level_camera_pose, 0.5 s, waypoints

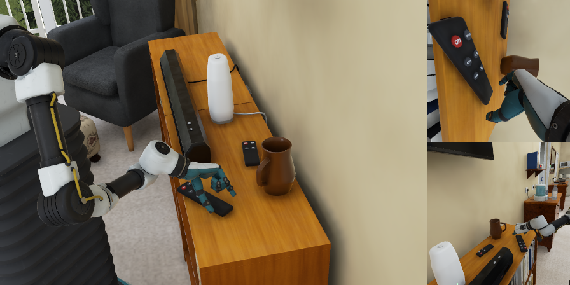R -43 942 1161, 51 71 -48, 69 0 72, 51, tips 15 1 125, 15 91 126, 6 44 75, -10 40 66, -21 39 60. Camera 983, -4 54 84, 100 7 0
R489736540551571452569500572051t500500500i500500500m500500500r500500500l500500500

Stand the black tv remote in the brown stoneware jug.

R489742540551571452569500572041t500509500i500492500m500500498r500500498l500500499
